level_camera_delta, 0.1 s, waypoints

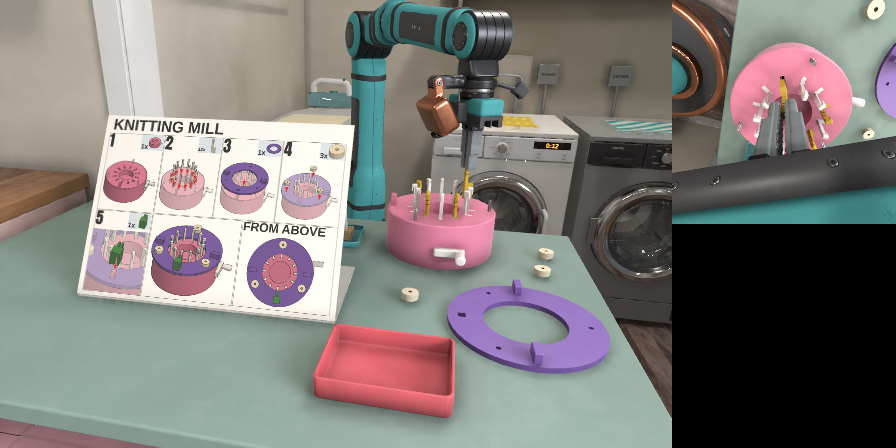R 254 226 941, 0 100 0, 33 0 -95, 5. Camera 399, 0 35 94, 100 -1 0

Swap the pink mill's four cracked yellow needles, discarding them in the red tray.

R500464490500499500495
